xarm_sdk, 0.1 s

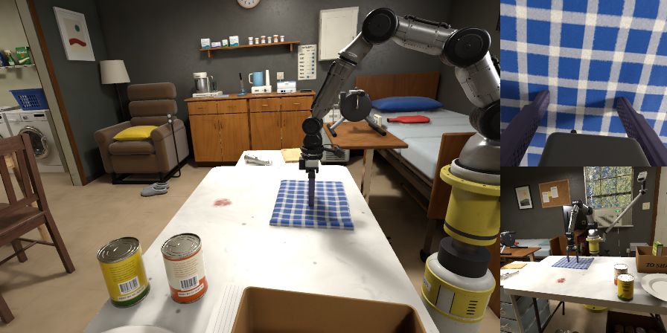R 413 -114 16, 0 0 -100, -8 -100 0, 78. Camera 476 694 419, 16 -93 -34, -99 -14 -6
arm.set_servo_cartesian([412.8, -114.0, 15.6, -179.8, -0.1, -4.4])
arm.set_gripper_position(833)

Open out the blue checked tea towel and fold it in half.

arm.set_servo_cartesian([407.4, -158.1, 13.6, -179.9, 0.1, -3.5])
arm.set_gripper_position(835)
